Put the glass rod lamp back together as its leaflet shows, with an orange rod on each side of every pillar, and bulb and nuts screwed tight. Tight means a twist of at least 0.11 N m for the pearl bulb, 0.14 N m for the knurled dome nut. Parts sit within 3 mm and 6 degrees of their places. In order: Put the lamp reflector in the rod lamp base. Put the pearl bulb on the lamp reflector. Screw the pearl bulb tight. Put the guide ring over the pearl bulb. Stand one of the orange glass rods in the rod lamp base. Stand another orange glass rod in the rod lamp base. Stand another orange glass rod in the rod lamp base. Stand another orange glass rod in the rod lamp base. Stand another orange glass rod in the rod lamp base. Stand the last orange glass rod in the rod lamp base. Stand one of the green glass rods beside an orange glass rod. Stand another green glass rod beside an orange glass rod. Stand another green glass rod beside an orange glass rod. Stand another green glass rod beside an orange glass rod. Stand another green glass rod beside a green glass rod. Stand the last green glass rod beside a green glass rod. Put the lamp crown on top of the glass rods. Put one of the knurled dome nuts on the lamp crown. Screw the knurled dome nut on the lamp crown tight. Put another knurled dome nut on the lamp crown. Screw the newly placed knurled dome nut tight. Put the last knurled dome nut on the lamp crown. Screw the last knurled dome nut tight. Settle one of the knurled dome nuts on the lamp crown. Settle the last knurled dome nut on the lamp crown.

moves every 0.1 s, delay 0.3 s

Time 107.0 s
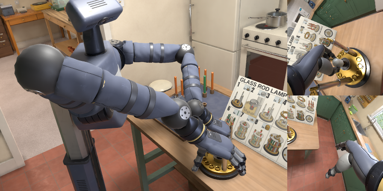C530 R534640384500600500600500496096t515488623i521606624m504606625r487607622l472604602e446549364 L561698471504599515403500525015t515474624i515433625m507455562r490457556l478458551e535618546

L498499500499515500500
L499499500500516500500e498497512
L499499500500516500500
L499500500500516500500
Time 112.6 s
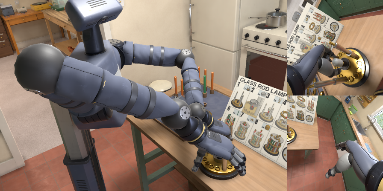C530 R534640384500600500600500496096t515488623i521606624m504606625r487607622l472604602e446548364 L560697470498599514401500487026t515482624i515424625m506457574r490460566l479461559e534624537

L501500500501482500500
L501500500501482500500
L500500500500482500500
L500500500500482500500
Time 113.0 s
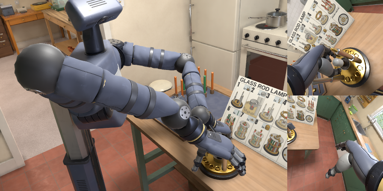C530 R534640384500600500600500496096t515488623i521606624m504606625r487607622l472604602e446548364 L561698471494599513408500460026t515482624i515424625m506457574r490460566l479461559e534627531

L501500501500482500500
L501499501500481500500
L501499500500481500500
L500500500500482500500
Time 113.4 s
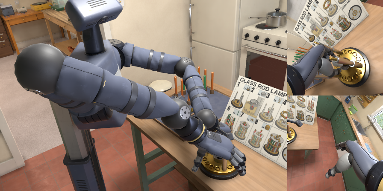C530 R534640384500600500600500496096t515488623i521606624m504606625r487607622l472604602e446548364 L561698471491599511423500436026t515482624i515424625m506457574r490460566l479461559e532629526

L500500500500482500500e496509490
L500500501500483500500
L499500501500486500500
L500500501500489500500
